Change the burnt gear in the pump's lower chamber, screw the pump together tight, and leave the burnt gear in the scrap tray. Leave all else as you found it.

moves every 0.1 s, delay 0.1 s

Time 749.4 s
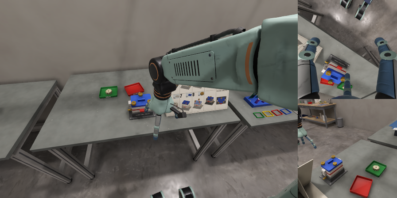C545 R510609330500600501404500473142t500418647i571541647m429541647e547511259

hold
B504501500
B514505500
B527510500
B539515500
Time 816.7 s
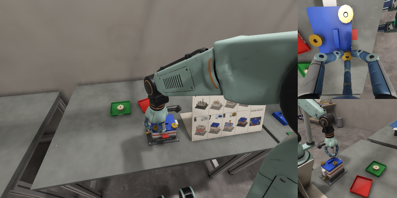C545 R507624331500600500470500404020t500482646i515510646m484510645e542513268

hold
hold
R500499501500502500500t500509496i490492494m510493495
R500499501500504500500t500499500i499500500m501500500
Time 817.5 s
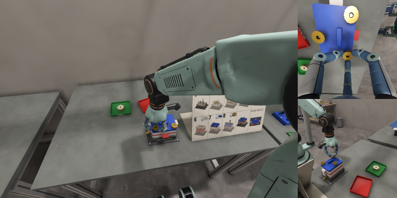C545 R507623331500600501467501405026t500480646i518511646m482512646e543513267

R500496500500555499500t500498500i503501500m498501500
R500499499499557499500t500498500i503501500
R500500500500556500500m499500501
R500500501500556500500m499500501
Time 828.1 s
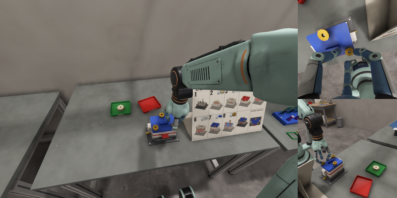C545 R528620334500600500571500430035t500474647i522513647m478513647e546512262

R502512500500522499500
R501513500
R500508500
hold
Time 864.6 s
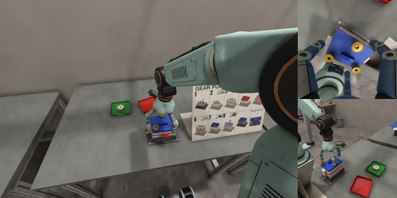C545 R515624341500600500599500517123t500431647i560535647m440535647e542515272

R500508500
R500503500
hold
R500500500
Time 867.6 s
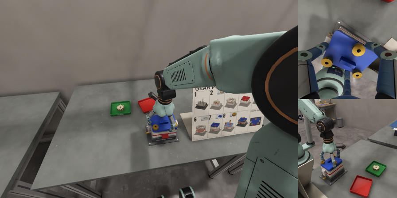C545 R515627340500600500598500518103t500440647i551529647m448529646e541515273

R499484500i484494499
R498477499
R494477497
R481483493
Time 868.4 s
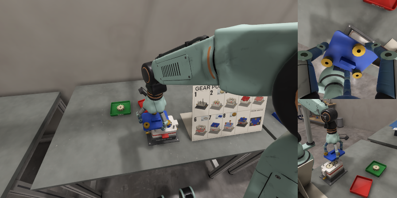C545 R502616335500600500598500518103t500440647i550529647m448529646e541514269

R450500481
R450499481
R451499481
R451499482
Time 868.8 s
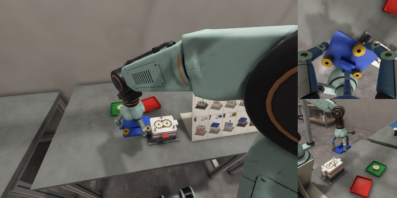C545 R480616327500600500598499518103t500440647i551529647m448530646e535516271

R452500482
R451500481
R451499482
R451499482
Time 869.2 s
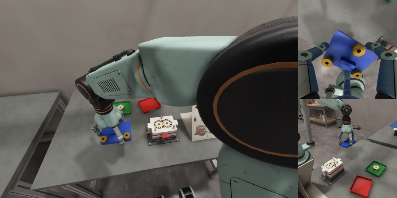C545 R459616318500600500598500517103t500441647i551529647m448530646e525519274

R451500482500499501500
R451501481
R452502482
R454509483
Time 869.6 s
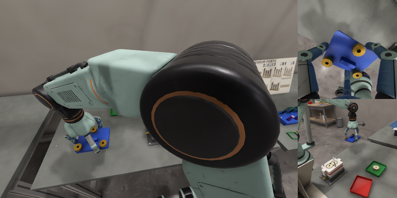C545 R437616310500600500598500518103t500441647i551529647m448530646e512525276

R458519484
R468533488
R480543493i484494500m517494500
R491548497
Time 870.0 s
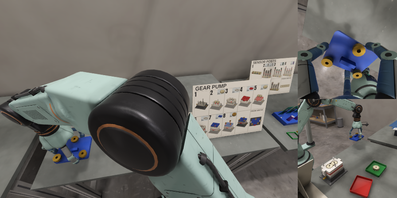C545 R419625303500600500598500518103t500441647i551529647m448530646e497535276

R498550499
R501542500
R501532500
R501521500
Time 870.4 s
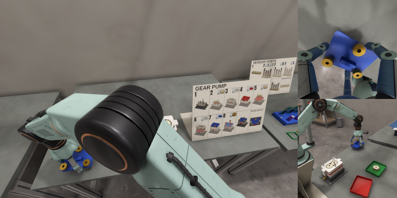C545 R417646302500600500598500518103t500441647i551530647m448531647e490542278

R501513500
R501505501
hold
hold
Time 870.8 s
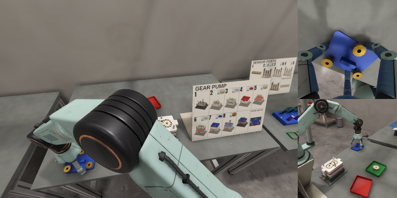C545 R417652302499600500598501518103t500441647i551530647m448531646e488545279

R500500500t500506500i487496500m513495500
R500499500t500502500i496498500m504498500
Rt500499500i501500500m499501500
Rt500497500i503501500m497502500
R500499500t500495500i504503500m496502500
Rt500489500i509505500m492505500
Rt500492500i507504500m494503500
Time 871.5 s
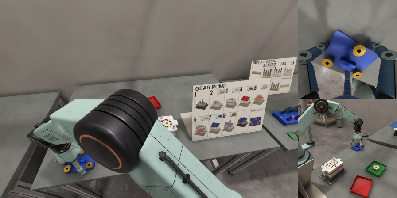C545 R417652302499600500598501518109t500438647i554531647m445532646e488545279

Rt500496500i504502500
hold
hold
hold
hold
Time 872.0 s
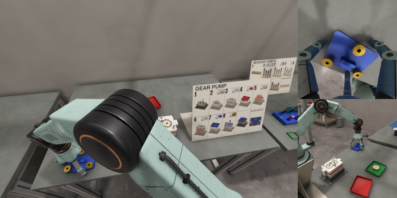C545 R417652302499600500598501518123t500430647i560535647m439535647e488545279

R500492500
R500482500
R500469500
R501458500
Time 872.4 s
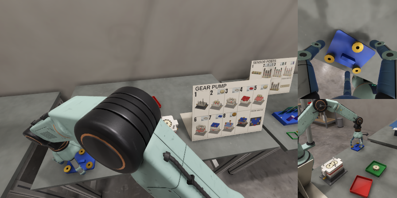C545 R417647302499600500598501518123t500430647i560535647m439535647e489543279

R504451501
R509451503
R519456508
R530464512
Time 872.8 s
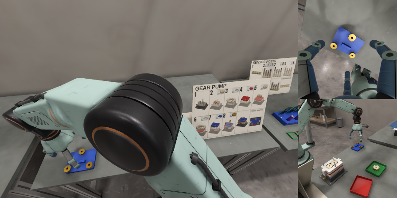C545 R420626303499600500598501518123t500430647i560535647m439535647e496535276

R539477515
R545488518
R548495519
R549498519500501499500
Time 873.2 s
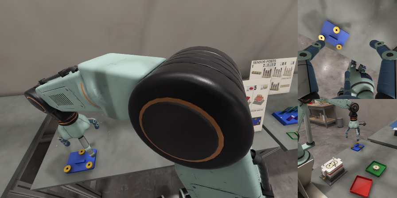C545 R438617310499600500598501518123t500430647i560535647m439535647e510526276

R548500518
R548501519
R548500519
R548500519
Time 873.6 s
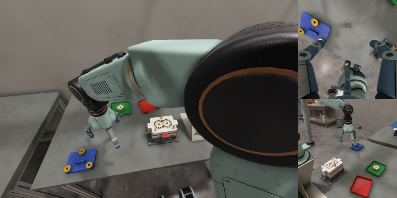C545 R459617319499600500598501517123t500430647i560535647m439535647e524520275

R547500518500501499500
R548500519
R549499520
R548499519
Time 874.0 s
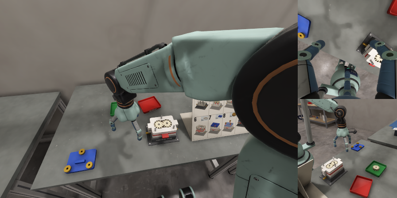C545 R480617328499600500599501517123t500430647i560535647m439535647e534516272

R548500519
R548500519
R543501517500501499500
R537503514
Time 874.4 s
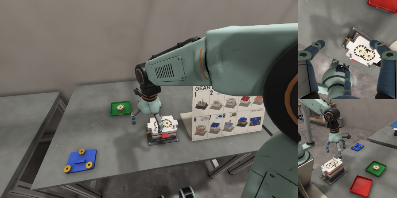C545 R501617336499600500599501516123t500430647i560535647m439535647e540514270

R525512510
R512522505
R504527502
R501527500
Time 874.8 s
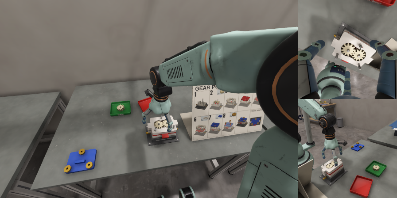C545 R511624340500600500599500516123t500430647i560535647m439535647e541515272

R500522500
R500516500
R500508500
hold
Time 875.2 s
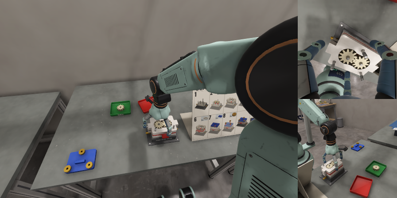C545 R511632340500600500599500516123t500430647i560535647m439535647e539517277

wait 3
Rt500505500i497498500m505497500
hold
Ri496498500
Rt500502500i496498500m505497500
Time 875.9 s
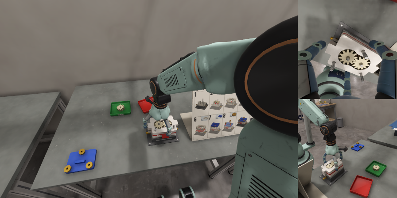C545 R511632340500600500599500516117t500434647i558533647m443533646e539517277

Ri496498500m505497500
Rt500497500i496498500m505497500
Ri496498500m501500500
Ri496498500
Rt500503500i498499500m503498500
Rt500508501i493496501m509495501
Rt500512500i488493500m515492500
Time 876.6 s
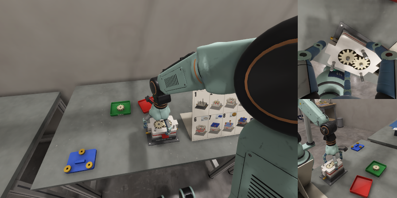C545 R511632340500600500599500516110t500433647i553530647m447531646e539517277

Rt500512500i485491500m517490500
Ri485492500
hold
hold
Ri485493500
Rm517492500
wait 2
R499493500
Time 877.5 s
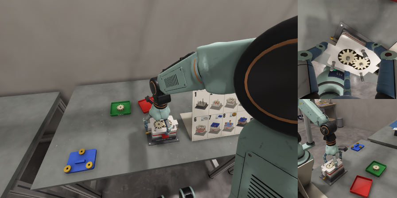C545 R511632340500600500599500516104t500439647i552529647m449529647e539517277

R499485500
R500477500
R500473500
R498472500
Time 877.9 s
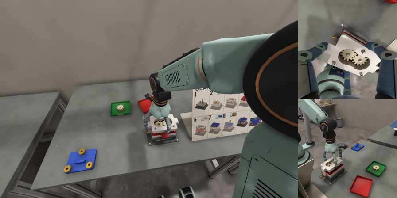C545 R511627340500600500599500516103t500439647i552529647m449529647e540516274

R495474499
R484482496
R471491493
R460497490
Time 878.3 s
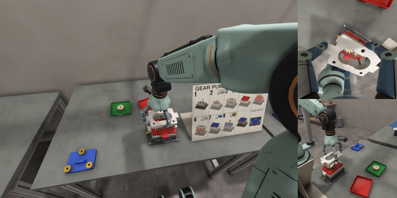C545 R507616339500600500599500516103t500439647i552529647m449529647e542514269

R452499487500499500500
R450500486
R450500486i484494500
R451501487
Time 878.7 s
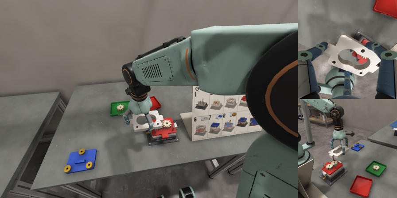C545 R488615333501600500599499517103t500439647i552529647m449529647e537516272

R451503487
R452510487500499501500
R456520488
R468533491
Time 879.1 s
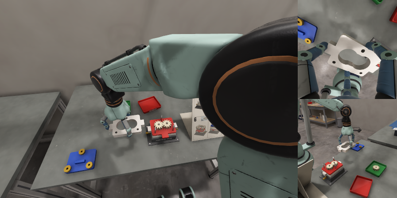C545 R466617327501600500598499517103t500439647i552529647m449529647e527519276

R479544494
R491549498
R498550499
R501543500
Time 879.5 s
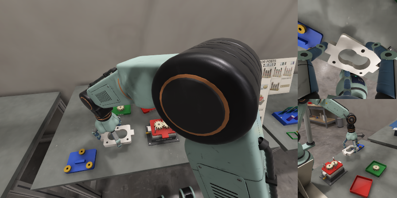C545 R455635324500600500598500517103t500439647i552529647m449529647e516526282

R502534500500500500500
R501522500m517493499
R501513500
R501505500
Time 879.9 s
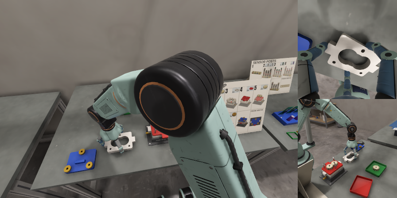C545 R455651324500600500598500518103t500439647i552529647m449529647e510532287

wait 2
Rt500505500i492497500m508496500
R501500500t500499500i500500501m500500501
Rt500498500i502501500m498501500
Rt500496500i503502500m497502500
Rt500491500i508505500m492505500
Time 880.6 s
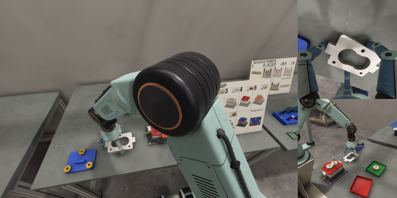C545 R456652324500600500598500518108t500437647i554530647m447530647e510532287

Rt500493500i508506500m492505500
Rt500496500i504503500m495503500
hold
hold
hold
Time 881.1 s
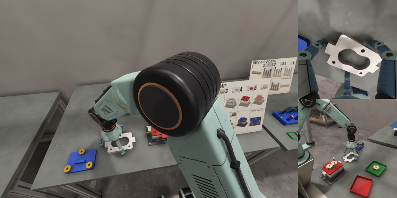C545 R456652324500600500598500518123t500430647i560535647m440534647e510532287

hold
R499492500t500498500i503502500m498502500
R499481500
R500466500
R502455500
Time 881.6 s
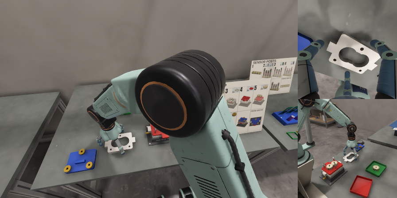C545 R455648324500600500598500517127t500428647i562536647m438536647e511530286

R506450501500498500500
R512451503500496500500
R525459506500492500500
R537469509499488499500
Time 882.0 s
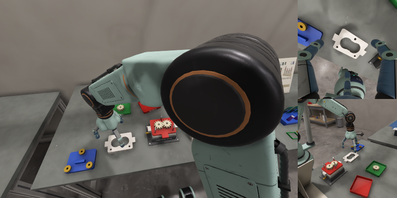C545 R458626325499600501598500520129t500428647i563536647m438536647e521523279

R545481510499486499500
R551491511500484500500
R552498511500484500500
R553499511500484499500
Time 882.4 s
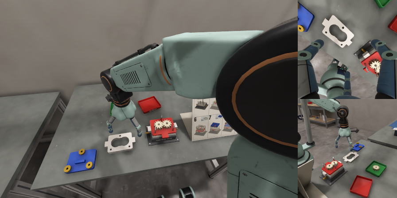C545 R477617329499600500591501540129t500428647i563536647m438536647e533517273

R552500511500484499500
R552500512500483499500
R553500512500483499500
R551501511500484499500
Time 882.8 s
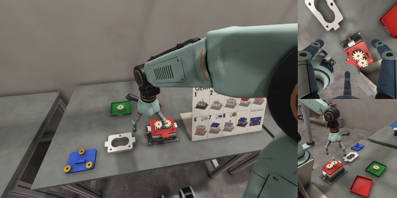C545 R501617334499600500578501562129t500428647i563536647m438536647e541514269

R545502510500486499500
R536506508500489499500
R521519505500494499500
R509530502501497499500
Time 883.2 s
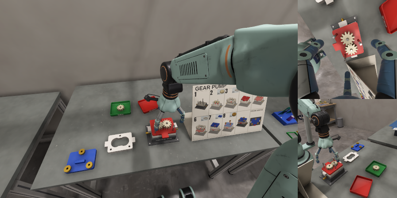C545 R520618339499600500563501577129t500428647i563536647m438536647e544513267

R502533501
R500531500
R500525500
R500516500
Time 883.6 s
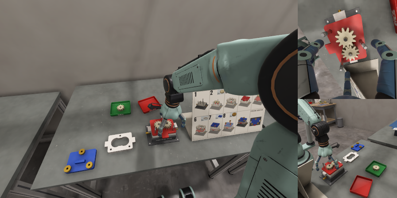C545 R523632339500600500561500579129t500428647i563536647m438536647e542515274

R500509499
hold
hold
hold
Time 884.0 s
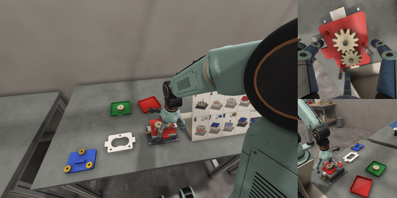C545 R523636339500600501561500579129t500428647i563536647m438536647e542516276

hold
Rt500507500i497498500m503498500
hold
Rm503498500
Ri497498500m503498500
Rm503498500
Rt500497500i497498500m503498500
Rt500496500i497498500m504498500
Rt500496500m504498500
Ri497498500m504498500
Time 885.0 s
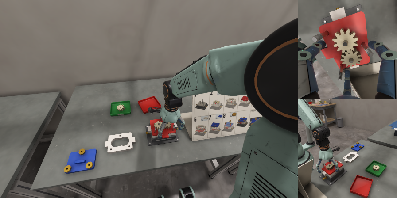C545 R523636339500600501561500579115t500431647i556532647m446532647e542516276

Ri497498500m504498500
Ri501501500m504498500
Rm504497500
Rm504497500
Rm504497500
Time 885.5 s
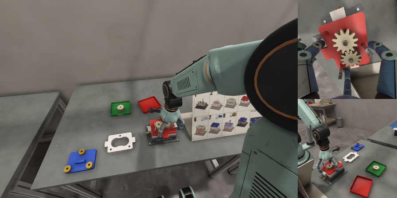C545 R523636339500600501561500579112t500430647i557533647m450529647e542516276

Rm504498500
Ri501501500m504498500
Rm504498500
Rm504498500
Ri501500500m504497500
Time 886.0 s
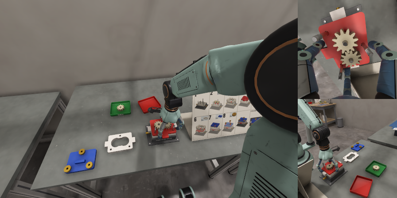C545 R523636339500600501561500579109t500430647i557533647m455526647e542516276

Rm504497500
Rm504497500
Rt500507500i499500500m502499500
Rt500511500i494497500m506497499
Rt500514500i488493501m511494498
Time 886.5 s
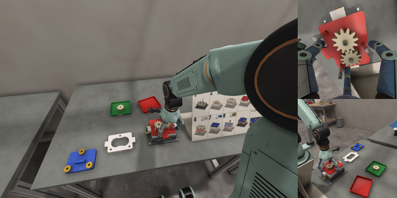C545 R523636339500600501561500579105t500432647i558533647m459523647e542516276

Rt500513500i485491501m514491497
Ri487492501m514490497
hold
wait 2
R500493500
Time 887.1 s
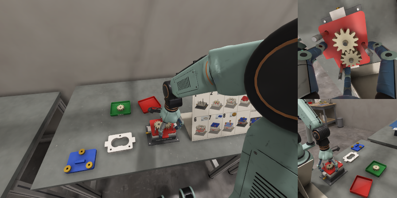C545 R523636339500600501561500579098t500438646i554532647m461523646e542516276

R500484500
R500478500
R500473500
R500471500
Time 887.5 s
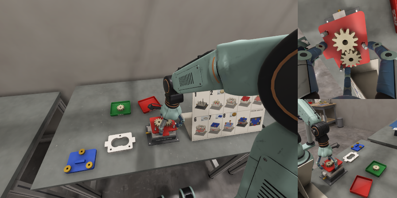C545 R523629339500600501561499579098t500437646i554532647m461523646e543515273

R498473500
R490479498
R480485495i487494501m512490498
R466493491
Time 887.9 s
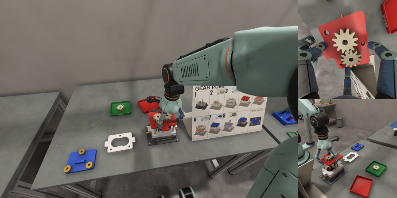C545 R520618339500600501561499579098t500437646i554532647m461523646e544513267

R456498489
R451500487
R450500486499499501500
R449500486
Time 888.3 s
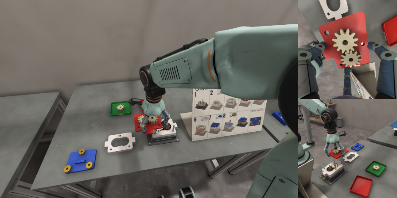C545 R501617333501600501561499579098t500437646i553532648m460523647e542513268

R450501486
R450503487500499501500i489493501m514490497
R452507487
R459520489
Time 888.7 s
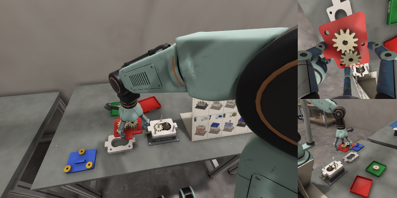C545 R479618327500600500560499580098t500437646i553532648m460523647e535516272

R469534492
R483545496500500501500
R494549498
R499544499
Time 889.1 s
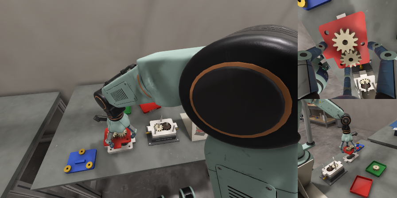C545 R467634324500600500560500580098t500437646i554532648m461523647e524521279

R501536500
R501525500
R501514500
R501506500
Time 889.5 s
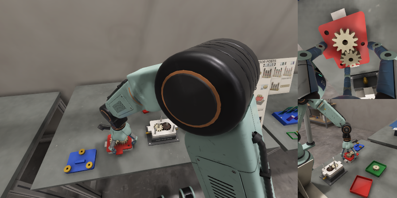C545 R467648323500600500560500580098t500437646i554532648m461523647e518526284

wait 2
Rt500506501i494497501m506495499
R500500500t500501500i500501500m500500501
Rt500498500i502501500m498501500
Rt500496500i503502500m497502500
Rt500491499i510505500m486508499
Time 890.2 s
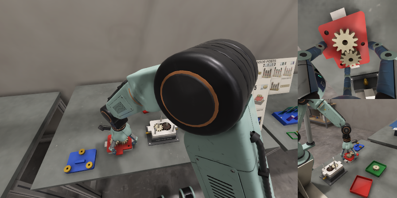C545 R467649324499600501560500580101t500436646i555533648m460524647e518527285

Rt500488499i514507499m476514499
Rt500494500i509504499m481511500
Rt500499501i501500499
Rt500503501i495497500
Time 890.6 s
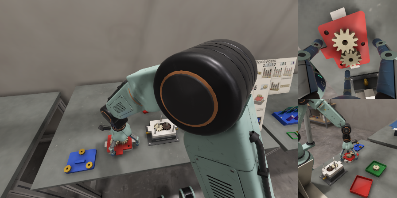C545 R467649324500600500560500580133t500425646i567539647m440535647e517527285

hold
hold
hold
R500492500t500503500i498499500m503498500
